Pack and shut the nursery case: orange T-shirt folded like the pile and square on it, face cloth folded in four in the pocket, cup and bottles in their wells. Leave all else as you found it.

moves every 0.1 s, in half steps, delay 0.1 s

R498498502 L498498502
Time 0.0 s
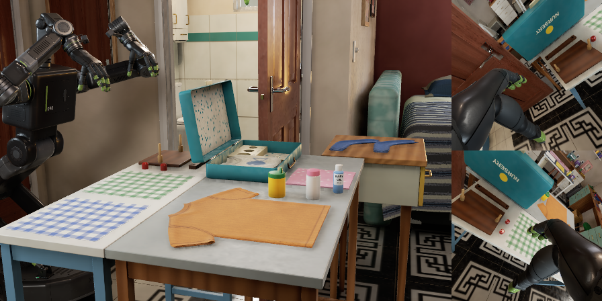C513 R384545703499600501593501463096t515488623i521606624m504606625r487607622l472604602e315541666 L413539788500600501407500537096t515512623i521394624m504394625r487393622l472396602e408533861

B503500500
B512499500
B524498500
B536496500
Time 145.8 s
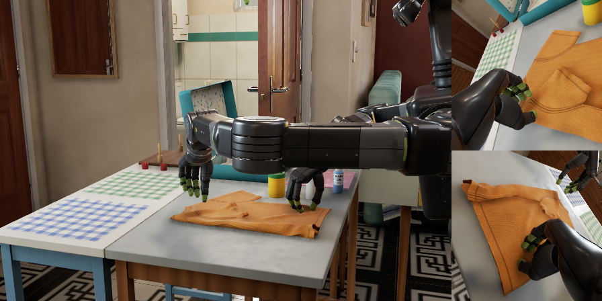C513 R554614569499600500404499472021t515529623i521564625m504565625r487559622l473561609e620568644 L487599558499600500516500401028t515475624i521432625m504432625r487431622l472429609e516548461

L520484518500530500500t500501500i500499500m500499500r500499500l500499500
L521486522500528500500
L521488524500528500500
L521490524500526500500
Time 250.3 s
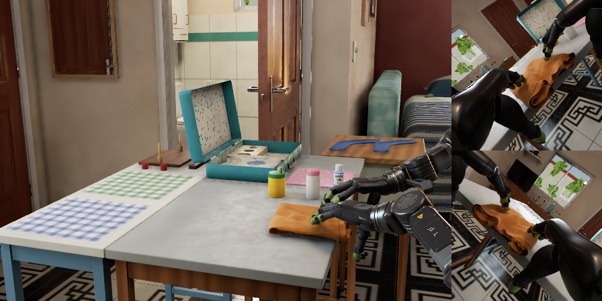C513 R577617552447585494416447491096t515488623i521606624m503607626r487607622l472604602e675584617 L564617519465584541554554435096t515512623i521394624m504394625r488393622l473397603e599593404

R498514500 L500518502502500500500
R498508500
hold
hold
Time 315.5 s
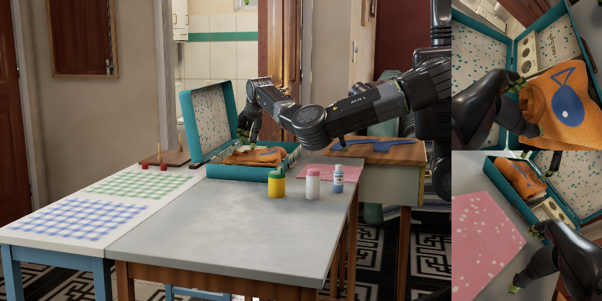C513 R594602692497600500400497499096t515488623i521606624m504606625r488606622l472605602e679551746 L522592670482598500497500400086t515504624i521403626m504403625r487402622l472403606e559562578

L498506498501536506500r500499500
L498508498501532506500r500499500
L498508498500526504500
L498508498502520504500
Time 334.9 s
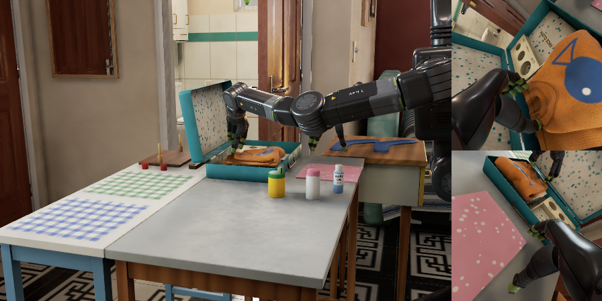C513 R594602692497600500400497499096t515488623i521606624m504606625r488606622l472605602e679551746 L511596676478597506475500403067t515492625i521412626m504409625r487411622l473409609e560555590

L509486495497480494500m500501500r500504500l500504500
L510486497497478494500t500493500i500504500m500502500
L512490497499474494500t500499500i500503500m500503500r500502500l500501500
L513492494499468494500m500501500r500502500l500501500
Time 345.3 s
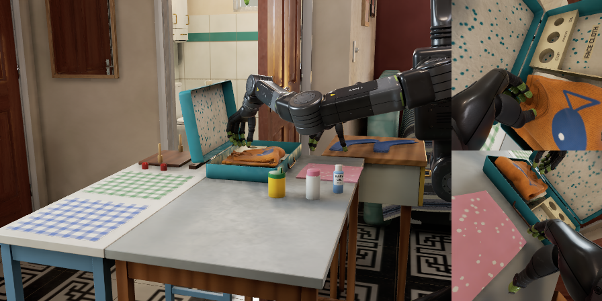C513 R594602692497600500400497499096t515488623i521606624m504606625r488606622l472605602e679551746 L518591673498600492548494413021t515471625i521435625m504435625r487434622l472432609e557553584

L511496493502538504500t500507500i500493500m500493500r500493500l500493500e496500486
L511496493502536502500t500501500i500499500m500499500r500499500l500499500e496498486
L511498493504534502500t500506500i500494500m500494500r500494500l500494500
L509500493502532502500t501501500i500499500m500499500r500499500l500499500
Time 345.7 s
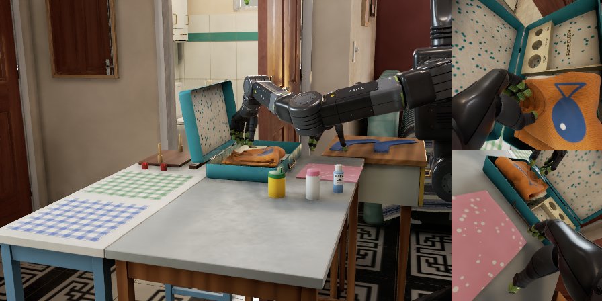C513 R594602692497600500400497499096t515488623i521606624m504606625r488606622l472605602e679551746 L520591673493600494524496403030t514476625i521430625m504430625r487430622l472428609e557553581

L509502491502532502500t501507500i500493500m500493500r500493500l500493500
L509502493502534502500t500502500i500499500m500499500r500499499l500499500
L509506491502534502500t500507500i500494500m500494500r500494499l501494500
L507504493502534502500t500501500i500499500m500499500r500499500l501499500
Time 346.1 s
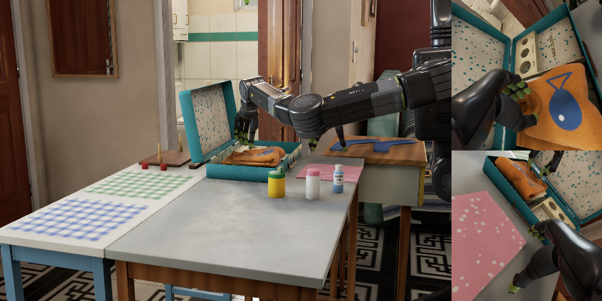C513 R594602692497600500400497499096t515488623i521606624m504606625r488606622l472605602e679551746 L522592671491600498498498400040t515481625i521426625m504426626r487425621l472423609e557555580

L507506495502530502500t500507500i500493500m500493500r500493500l500494500
L510508497502528502500t500501500i500499500m501499500r500499500l500499500
L509510495502526502500t500506500i500494500m501494500r500494500l500494500
L507508493502522502500t500501500i500499500m500499500r500499500l500498500
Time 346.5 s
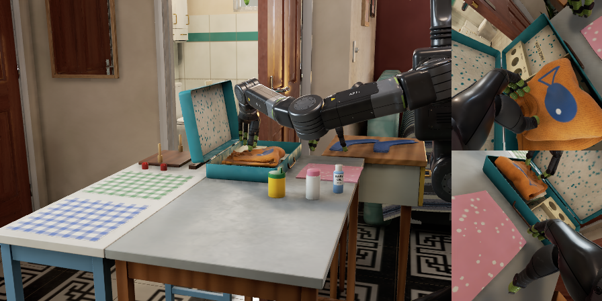C513 R594602692497600500400497499096t515488623i521606624m504606625r488606622l472605602e679551746 L523594671490599501480499402049t515485625i521421625m504421626r487421621l472419609e557556581

L503506494502516500500t500507500i500493500m500493500r500493500l500493500
L503506494500512500500t500511500i500489500m500489500r500490500l500491498
L504508496500508500500t500516500i500485500m500485500r500485500l500488496
L504512496l500491497
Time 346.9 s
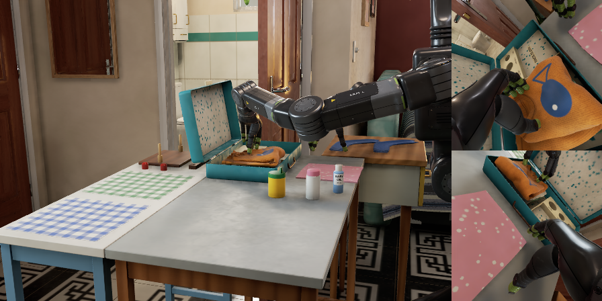C513 R594602692497600500400497499096t515488623i521606624m504606625r488606622l472605602e679551746 L524596670489599503468500405072t515497625i521409626m504409626r487409622l473409609e558557581

L502514496502504500500i500494500
L502514496
L502514498
L502512500500502500500m500499500
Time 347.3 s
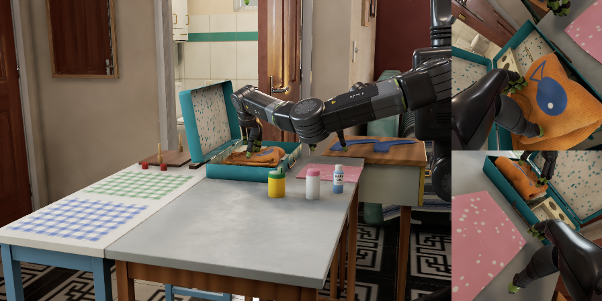C513 R594602692497600500400497499096t515488623i521606624m504606625r488606622l472605602e679551746 L524599670490599504467501406085t515504625i521403626m504404626r487403622l472402606e558559581

L502508500r500501500l500498499
L502502498t500495501i500502501m500501500r500505500l500502501
Lt500490502i500505501m500503500l500505502
Lt500489502i500505501
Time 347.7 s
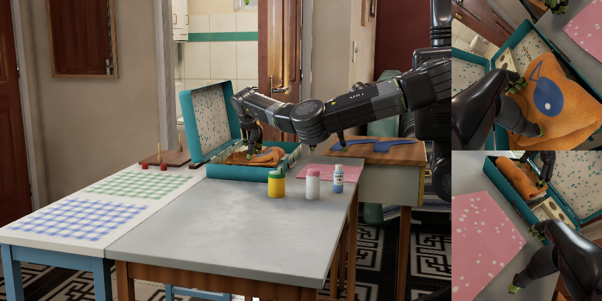C513 R594602692497600500400497499096t515488623i521606624m504606625r488606622l472605602e679551746 L524601670490599504466501406081t515500625i521405626m504404626r487407622l472404606e559559582

Lt500491501
Lm500501500
Lt500498500
hold
L500498496t500502500r500501500
Lt500503499i500500499
Lt500504499
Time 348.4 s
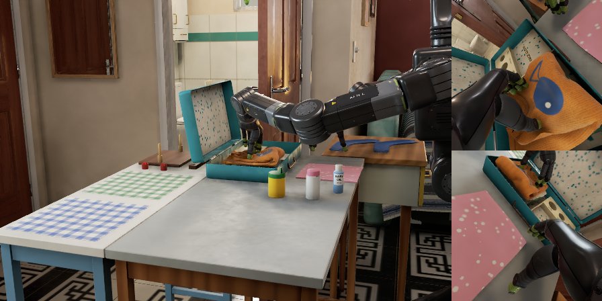C513 R594602692497600500400497499096t515488623i521606624m504606625r488606622l472605602e679551746 L524601670490599504466500406072t515493626i521407627m504406626r487408622l472407607e559559582

hold
Lr500502500l501502501
L502500498t500502499
L502504498t500503499
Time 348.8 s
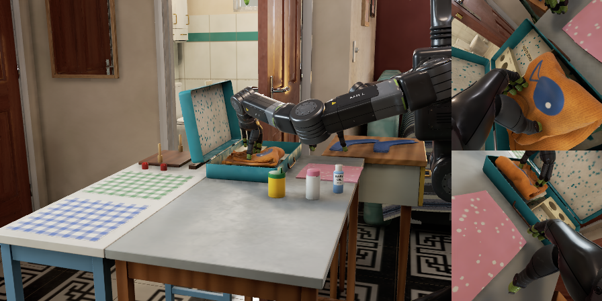C513 R594602692497600500400497499096t515488623i521606624m504606625r488606622l472605602e679551746 L524601670490599504466500406075t515497625i521407626m504406626r487410622l472407608e559559582

L500508498r500501500
L500510498m500501500r500502500l500502501
L500510498
hold
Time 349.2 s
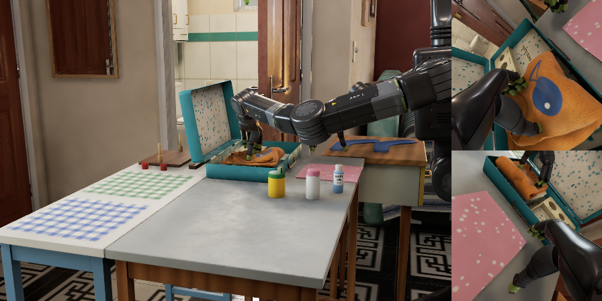C513 R594602692497600500400497499096t515488623i521606624m504606625r488606622l472605602e679551746 L524602670490599505466501406077t515498625i521407626m504407626r487411622l473409609e559560582

L500506496m500501500
hold
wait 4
L496508496
L494506499
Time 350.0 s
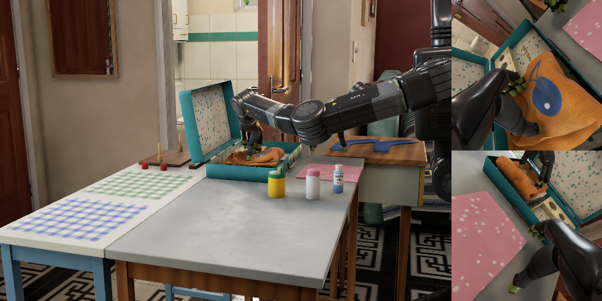C513 R594602692497600500400497499096t515488623i521606624m504606625r488606622l472605602e678551746 L524602671490599505466501406077t515499625i521407626m504407625r487412622l473410609e559560582

L494506499
L492506499
L490506499
L490506501
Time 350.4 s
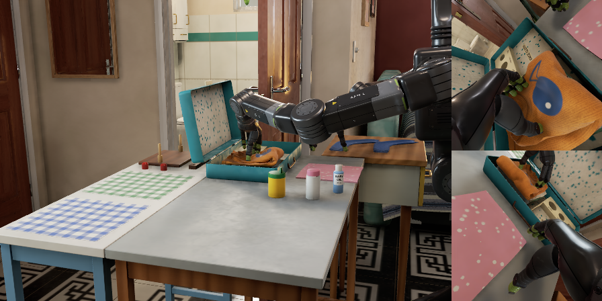C513 R594602692496600500400496499096t515488623i521606624m504606625r488606622l472605602e678551746 L523602671490599505466501406077t516499625i522407626m504407625r487412622l473410609e559559584

L490506501
L488506501
L488506499
L490506499
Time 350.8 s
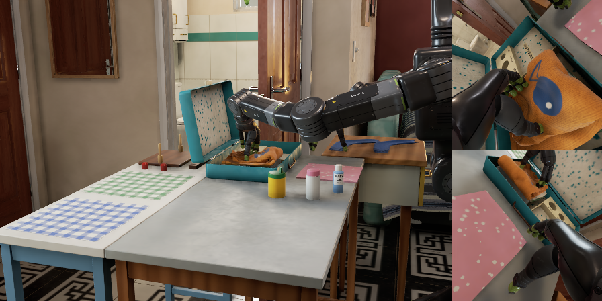C513 R594602692496600500400496499096t515488623i521606624m504606625r488606622l472605602e678551746 L521602672490599505466501406078t516500625i522406626m504407625r487412622l473410609e559558586

L490506501
L490506501
L490506501
L492506499
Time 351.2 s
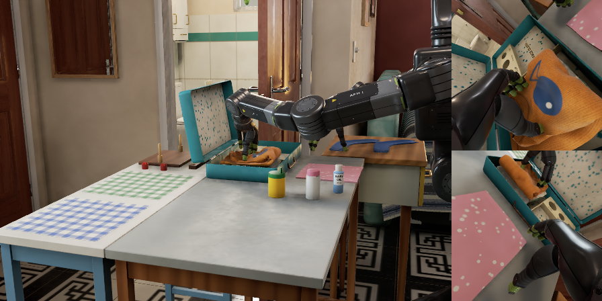C513 R594602692496600500400496499096t515488623i521606624m504606625r488606622l472605602e678551746 L520602672490599505466501406078t517500625i522406626m504407625r487412622l473410609e560557588

L492506499
hold
hold
hold
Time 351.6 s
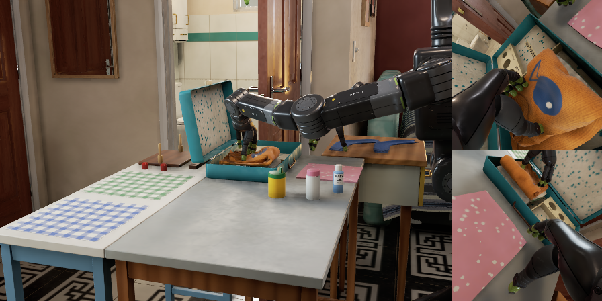C513 R594602692496600500400496499096t515488623i521606624m504606625r488606622l472605602e678551746 L519602672490599505466501406078t517500625i522406626m504407625r487412622l473410609e560556588

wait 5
L496508498
L494508499
L492506499
L490506501
L490508501
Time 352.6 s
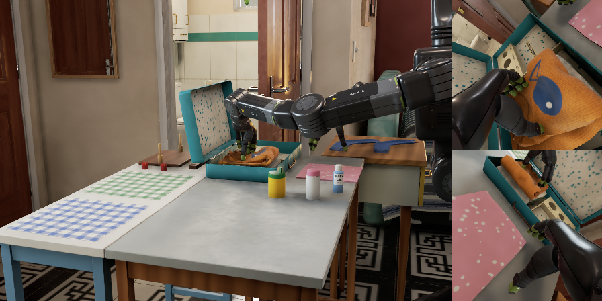C513 R594602692496600500400496499096t515488623i521606624m504606625r488606622l472605602e678551746 L518602673490599505466501406078t517500625i522406626m504407625r487412622l473410609e560556589

L490508501
L492506499
L492506499
hold
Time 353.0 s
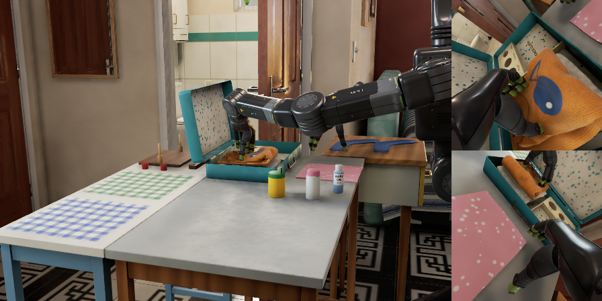C513 R594602692496600500400496499096t515488623i521606624m504606625r488606622l472605602e678551746 L517602673490599505466501406078t517500624i522407626m504407625r487412622l473410609e560555591

hold
hold
L498494496
L498488496498498500500
L498482496498496500500
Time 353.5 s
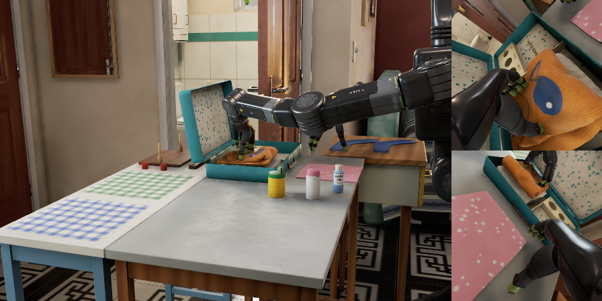C513 R594602692497600500400497499096t515488623i521606624m504606625r488606622l472605602e678551746 L517601673490599504466501406078t516500625i521407626m504407625r487412622l473410609e560554591

L500480496498496500500
L504476496500496500500
L506476495500496498500
L506476495500492498500t500504500i500496500m500495500r500490500l500493497
